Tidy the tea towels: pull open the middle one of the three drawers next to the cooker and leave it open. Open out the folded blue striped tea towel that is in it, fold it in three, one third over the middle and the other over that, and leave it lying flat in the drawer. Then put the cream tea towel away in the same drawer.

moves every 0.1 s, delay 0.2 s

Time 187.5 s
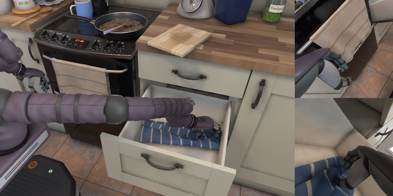C540 R576722449534594502590467530040t515515640i521570640m504570640r487570636l472573621e474628391 L364686488501600500435501424025t515478640i521439641m504438641r487438636l473435620e310548464

R490499484t500500499
R489499482
R489499481
R489499481t499498500
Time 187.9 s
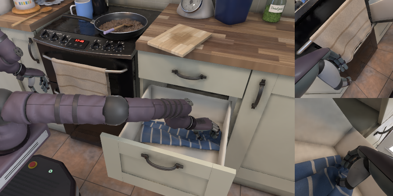C540 R575722446534594502590467530039t516516639i521570640m504570640r487570636l472573621e474627388 L364686488501600500435501424025t515478640i521439641m504438641r487438636l473435620e310548464

R488499481
R489499483
R492500487t499498501
Rt499498501
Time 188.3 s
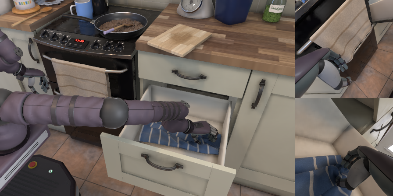C540 R571722439535594502589467530040t516515639i521570640m504570640r487570636l472573621e474623381 L364686488501600500435501424025t515478640i521439641m504438641r487438636l473435620e310548464

hold
Rt499497500
R499499499
Rt499496500
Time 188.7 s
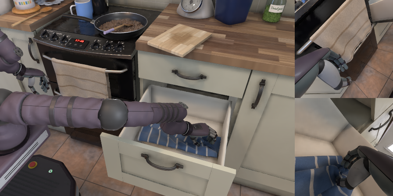C540 R570723437534594502590467530039t515515639i521570640m504570640r487570636l472573621e474622379 L364686488501600500435501424025t515478640i521439641m504438641r487438636l473435620e310548464

R499496500
R497488500
R495479500500499500500
R491472499499496501500
R486471498498492502500t500501500
R479473497496487504500t501502500
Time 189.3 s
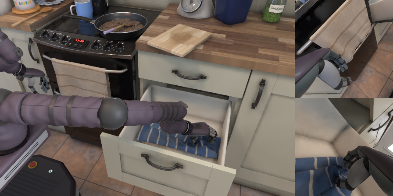C540 R569719437534594502589467530043t514512640i521570640m504570640r487570636l472573621e474617378 L364686488501600500435501424025t515478640i521439641m504438641r487438636l473435620e310548464

R474475496495483505500
R472480495495481507500
R474485495495480508500
R481492495496481509500
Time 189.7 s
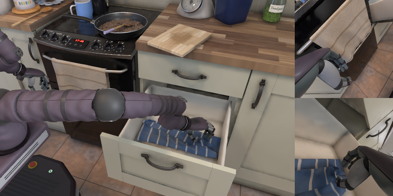C540 R563711437531595502585471543041t515514640i521570640m504570640r487570636l472573621e472605375 L364686488501600500435501424025t515478640i521439641m504438641r487438636l473435620e310548464

R489496495498483508500
R495497495499484509500
R497499494499483510500
R498500495498482511500
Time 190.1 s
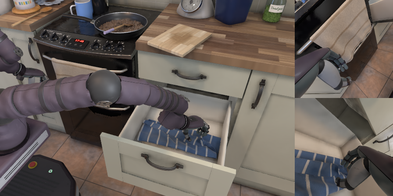C540 R557710436522597503578480559041t515514640i521570640m504570640r487570636l472573621e471597382 L364686488501600500435501424025t515478640i521439641m504438641r487438636l473435620e310548464

R497503495497481511500
R496505496497482511500
R496504496497485510500
R497503497498489507500
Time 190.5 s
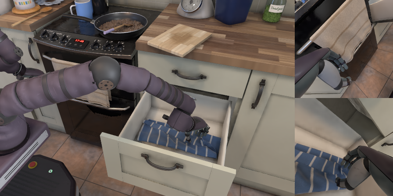C540 R556711435511599505567489573041t515514640i521570640m504570640r487570636l472573621e470596395 L364686488501600500435501424025t515478640i521439641m504438641r487438636l473435620e310548464

hold
R498500499499497502500
hold
hold
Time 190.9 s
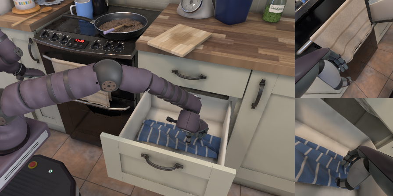C540 R554713434502600504557496582041t515514640i521570640m504570640r487570636l472573621e471600398 L364686488501600500435501424025t515478640i521439641m504438641r487438636l473435620e310548464

hold
hold
R502503500t500511500i500490500m500490500r500489500l500489500
R505508501500499500500t500512500i500489500m500489500r500488500l500488500
R506513502t500501500i501500500m500501500r500495500l500495499
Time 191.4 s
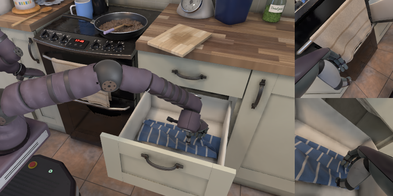C540 R554713434501600503556497583040t515515640i521569640m504569640r487570636l472573621e471601399 L364686488501600500435501424025t515478640i521439641m504438641r487438636l473435620e310548464

R506515503t500508498i500496499m500499499r500498500l500497499
R505516503501499499500t500503500i500496500m500496500
R504517502501499499500t501509498i499494498m500496499l500498500
R502517501t502520494i499489496m500494498
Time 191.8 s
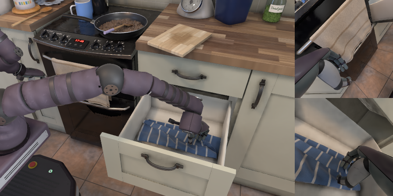C540 R556717435500600503555497583021t515526639i521561640m504563640r487560636l472562620e472607400 L364686488501600500435501424025t515478640i521439641m504438641r487438636l473435620e310548464

R501515500t500502500i500499500m500499500
R500513499t500506499i500497500m500498500
R500510499t499487504i501505503m500501502
R499507499500500500500
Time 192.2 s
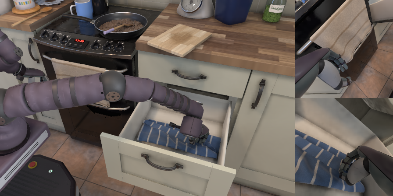C540 R557722436501600504554497584001t516539636i520553638m504557639r487559636l472561620e473612400 L364686488501600500435501424025t515478640i521439641m504438641r487438636l473435620e310548464

R499503500t499491502
hold
hold
hold
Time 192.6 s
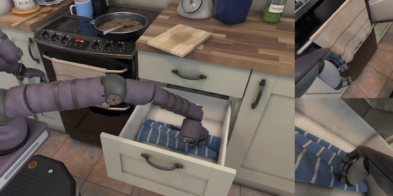C540 R557725436501600504554497584016t515527640i521557641m504558641r487559636l472561620e473615400 L364686488501600500435501424025t515478640i521439641m504438641r487438636l473435620e310548464

R499500499t500499500
R499501499
R499501499
hold
Rt500498500
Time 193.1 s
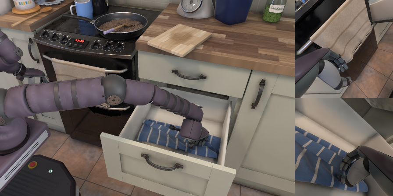C540 R557725436501600504554497584016t515527639i521557641m504558641r487559636l472561620e473615400 L364686488501600500435501424025t515478640i521439641m504438641r487438636l473435620e310548464

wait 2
Rt500498501
R499500500t500491501i500507500m500506500r500506500l500506500
R503500506t500477500i500519500m500518500r501511500l500515501
R507500512t500464498i499523500m500523500r501526500l500526501
R509501517t500453496i500530501m500534500r500534500l500533500
R511501517t501453490i500531500m500528502r500528501l500530498
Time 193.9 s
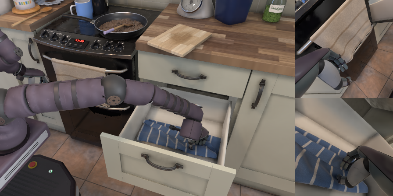C540 R558725437501600504555496584043t515513640i521571641m504571641r488569636l472573621e473616401 L364686488501600500435501424025t515478640i521439641m504438641r487438636l473435620e310548464

R510500518t502468488i500524499m500524499r500520499
R510498517t501483491i500513499r500513499l500506498
R509497515t499499499l500503498
R507499512t498512507
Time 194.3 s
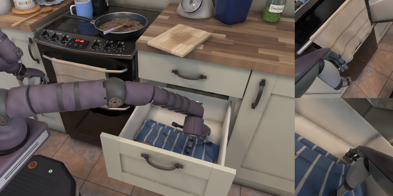C540 R561726442500600503554497584114t517463631i521607641m504607641r488605637l472608620e472623405 L364686488501600500435501424025t515478640i521439641m504438641r487438636l473435620e310548464

R505499509t499514507
R502501505
Rt500504502
hold
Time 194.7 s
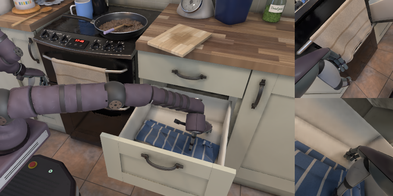C540 R563726446501600504554497584114t515473636i521610641m504610640r488610636l472607620e472628408 L364686488501600500435501424025t515478640i521439641m504438641r487438636l473435620e310548464

hold
Rt500502501
Rt500503501
hold
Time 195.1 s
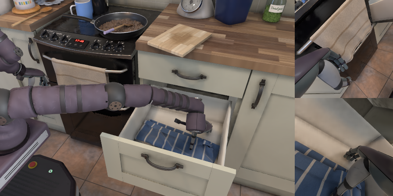C540 R563726446501600503554497584114t515474637i521610641m504610640r488610636l472607620e471628408 L364686488501600500435501424025t515478640i521439641m504438641r487438636l473435620e310548464

R500499501
R502497505503500498500t500503501
R504495510505500496500
R506494512507500495500
R506493514508500495500
R506494514509500495500
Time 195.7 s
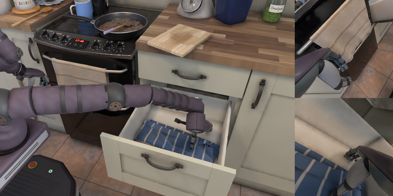C540 R564725447502600505554495584114t515476637i521610641m504610640r488610636l472607620e471629408 L364686488501600500435501424025t515478640i521439641m504438641r487438636l473435620e310548464

R505493513508499495500
R503487509506499496500
R499480504
R492475497500498500500
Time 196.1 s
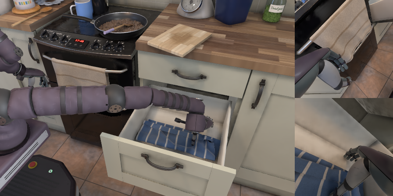C540 R567723453507599514553484583114t515477638i521610641m504610640r488610636l472607620e472630406 L364686488501600500435501424025t515478640i521439641m504438641r487438636l473435620e310548464

R484474492497497502500t500499500
R478477488495496503500t500498500
R475479486494495504500
R475482484493495504500
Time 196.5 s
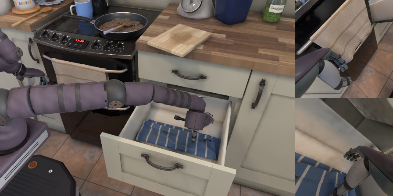C540 R564717452507599514552484584114t515476638i521610641m504610640r488610636l472607620e472618404 L364686488501600500435501424025t515478640i521439641m504438641r487438636l473435620e310548464

R477484485494495504500
R483488490
hold
R495496498499499501500
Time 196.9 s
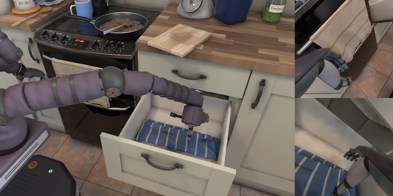C540 R557712447503600508548492588114t515475637i521610641m504610640r488610636l472607620e471606403 L364686488501600500435501424025t515478640i521439641m504438641r487438636l473435620e310548464

hold
hold
hold
hold
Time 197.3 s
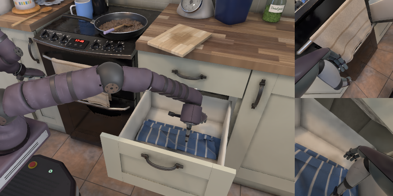C540 R555711447502600507547493588114t515475637i521610641m504610640r488610636l472607620e471605403 L364686488501600500435501424025t515478640i521439641m504438641r487438636l473435620e310548464

hold
R493500501499498500500t500512502i500488499m500488500r500488500l500488500
R486501503498496500500t500513502
R480503504497495501500t500515501i500489499m500488500r500489500l500490499
R478504504497494501500i500487500m500488500r500488500l500490499
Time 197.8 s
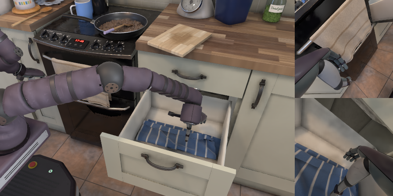C540 R554711447501600506545494589101t515484639i521599640m504600640r488600636l473596621e471604403 L364686488501600500435501424025t515478640i521439641m504438641r487438636l473435620e310548464

R479508503497495501500i500486500m500488500r500488500l500488500
R481511503497495501500i500487500m500488500r500488500l500488500
R484514503t499505498i500488500m500488500r500488500l500488500
R487516503t500511500i500488501m500488500r500488500l500488500
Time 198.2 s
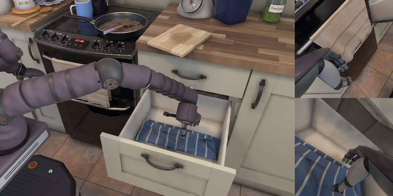C540 R548713448500600503541497591077t515494640i521585640m504587640r488587636l473584621e470602404 L364686488501600500435501424025t515478640i521439641m504438641r487438636l473435620e310548464

R490519503t500511500i500489500m500488500r500488500l500488500
R493519502t500511500i500488500m500488500r500488500l500488500
R495518501t500510500i500488500m500488500r500488500l500495500
R497515500t500510500i500490500m500489500r500489500l500495500
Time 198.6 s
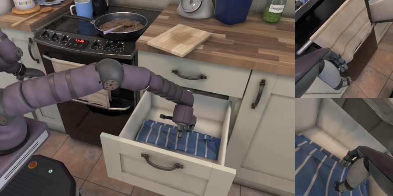C540 R544719449500600501539499592050t515505640i521570640m504571640r488571636l473568621e470603404 L364686488501600500435501424025t515478640i521439641m504438641r487438636l473435620e310548464

R499513499t500509500i500495500m500495500r500494500
R499511499t500510500i500498500m500497500
R500507499t500502500i500498500r500496500l500497500
Rt500511498i499491498m500494499r500492500l500492500
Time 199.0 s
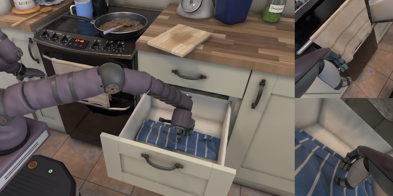C540 R543724449500600501538499592026t515518640i521558641m504559640r488559636l473561621e471607404 L364686488501600500435501424025t515478640i521439641m504438641r487438636l473435620e310548464

Rt500504499i500498499m500499499r500497500l500497500
Rt501514497i500495498m500497499r500497500l500497500
Rt501519495i500492497m500495498r500497500l500498500
Rt501513497i499493498m500496499l500497500
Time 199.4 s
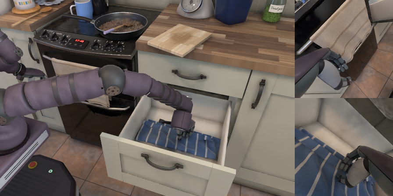C540 R543726449500600501539499592013t515526638i521553639m504556639r488554636l473556621e472609404 L364686488501600500435501424025t515478640i521439641m504438641r487438636l473435620e310548464

Rt500502500i500498500m500498500r500497500l500496500
Rt500499501i500498500m500499501r500497500l500496500
Rt500497502i500499501
Rt500496502m500499501r500497499l500498500
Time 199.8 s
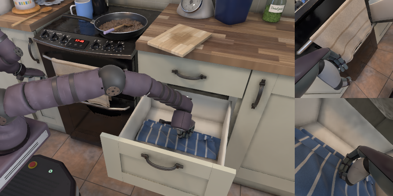C540 R543726449500600501539499592000t516538636i521549639m504551639r487550636l473552621e472609404 L364686488501600500435501424025t515478640i521439641m504438641r487438636l473435620e310548464

Rl500498500
Rt500498501r500497500l500498500
Rt500498501i500500501l500498500
R499499500t500498501
R499501500m500499500r500499500l500499500
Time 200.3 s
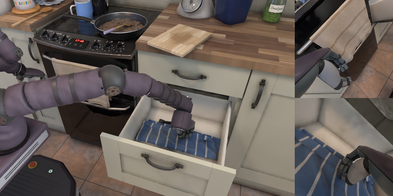C540 R544725449500600501539499592001t515533639i520548640m504550640r487545636l473548621e472609404 L364686488501600500435501424025t515478640i521439641m504438641r487438636l473435620e310548464

R500502500l500499500
Rr500499500l500499500
hold
hold
Ri500507500m500508501r501507500l501506499
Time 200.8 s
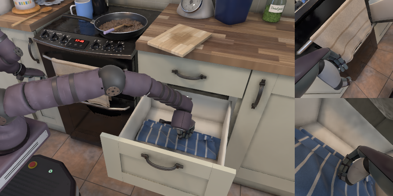C540 R544726449500600501539499592001t516533639i520547640m504549640r487544636l473546621e472609404 L364686488501600500435501424025t515478640i521439641m504438641r487438636l473435620e310548464

Ri499507500m500507499
Ri499508500m500508499r501507499l502513503
Ri499515504m500515505r502515505l502513503
Ri500515504m500515505r501515505l501513503
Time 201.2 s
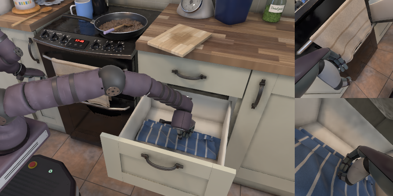C540 R544726449500600501539499592008t516533639i520554640m504557639r488551636l474555621e472609405 L364686488501600500435501424025t515478640i521439641m504438641r487438636l473435620e310548464

Ri500515503m500515504r501515504l499513502
Ri500515503m500515504r500515503l499513501
Ri500515502m500515503r499515502l499513500
Ri501515502m500515503r499515501l499513499
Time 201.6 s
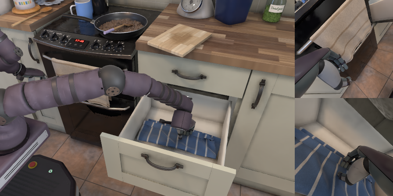C540 R544725449500600502539498592023t516532639i519568643m504572643r490571642l474573625e472609404 L364686488501600500435501424025t515478640i521439641m504438641r487438636l473435620e310548464

Ri501516501m500516502r499513500l499513499
Ri501516501m500516502r499512499l499512498
Ri501516500m500515501r500511498l499509498
Ri501516499m500515500r500511498l500507499
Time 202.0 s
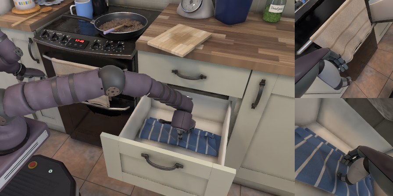C540 R544725449501600502539498592040t515532640i520585645m504588645r488590643l473590623e472609404 L364686488501600500435501424025t515478640i521439641m504438641r487438636l473435620e310548464

Ri501514498m500514499r500511497l500504500
Ri501512497m500514498r499511497l500503500
Ri501511497m500513498r499511497l499504499
Ri500511496m500513497r499511496l499505499
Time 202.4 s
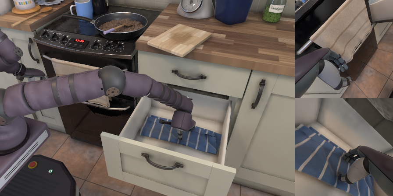C540 R544725449501600502539497592053t515533639i521602643m504600644r488603640l473598622e472609404 L364686488501600500435501424025t515478640i521439641m504438641r487438636l473435620e310548464

Rm500512498l500504499
Rl500504499
Rl500504499
R498501500l500504499
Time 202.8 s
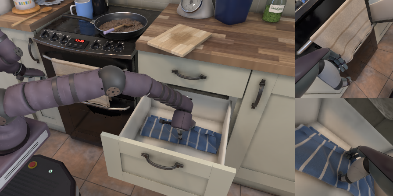C540 R544726449500600502539498592067t515533639i521615639m504616641r487616635l472604621e472609404 L364686488501600500435501424025t515478640i521439641m504438641r487438636l473435620e310548464

R497501499l499504498
R495501492l499506497
R492501484
R490501475
R488501470l500501499
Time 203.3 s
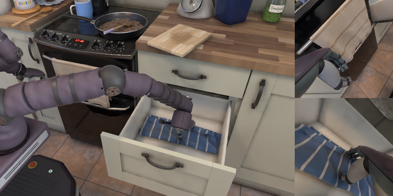C540 R543726448500600501538499592065t515535639i521615639m504616641r487616635l471613617e472608403 L364686488501600500435501424025t515478640i521439641m504438641r487438636l473435620e310548464

R487501466
R487500465
R487496466l500499501
R488489471e498483483
